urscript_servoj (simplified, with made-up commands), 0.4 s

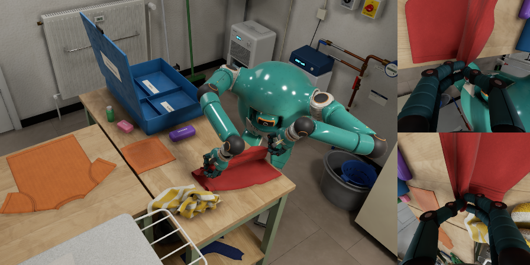R joints 139 30 -101 54 104 -109 -12, 598 -104 874, -12 -47 -87, 47 75 -47, 0, tips 0 -8 143, 12 8 144, -12 9 144. L joints 106 77 -49 121 -54 82 -44, 383 96 912, -24 -46 -85, -39 -76 52, 0, tips 0 5 142, 12 -6 144, -12 -6 144. Torso joints 305. Base. Camera 1546 273 1925, -70 -31 -64, -44 90 4
right: servoj([2.4269, 0.5192, -1.7687, 0.9425, 1.8214, -1.9066, -0.2166])
right: rq_move(255)
right: set_thumb([0.000, -0.008, 0.143])
right: set_index([0.012, 0.008, 0.144])
right: set_middle([-0.012, 0.009, 0.144])
left: servoj([1.8588, 1.3362, -0.8556, 2.1135, -0.9491, 1.4252, -0.7739])
left: rq_move(255)
left: set_thumb([0.000, 0.005, 0.142])
left: set_index([0.012, -0.006, 0.144])
left: set_middle([-0.012, -0.006, 0.144])
set_torso([0.305])
set_base([0.000, 0.000, 0.0000])

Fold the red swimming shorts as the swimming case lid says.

right: servoj([2.4175, 0.4873, -1.7806, 0.9066, 1.8072, -1.9136, -0.2205])
right: set_thumb([0.000, 0.017, 0.127])
right: set_index([0.012, -0.012, 0.134])
right: set_middle([-0.012, -0.011, 0.134])
left: servoj([1.8120, 1.3470, -0.8548, 2.1010, -0.9523, 1.4094, -0.8263])
left: set_thumb([0.000, -0.018, 0.127])
left: set_index([0.012, 0.012, 0.135])
left: set_middle([-0.012, 0.012, 0.134])
set_base([0.000, 0.000, 0.0001])
